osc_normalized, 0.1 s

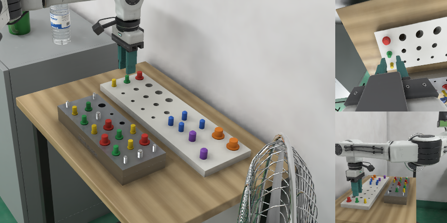R 834 226 874, -1 -1 -100, 0 -100 1, 29. Base. Camera 120 -882 1560, 52 66 -54, 80 -59 5

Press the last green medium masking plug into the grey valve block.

[0.006, 0.009, -0.049, 0.000, 0.000, 0.000, 0.38, 0.000, 0.000, 0.000]
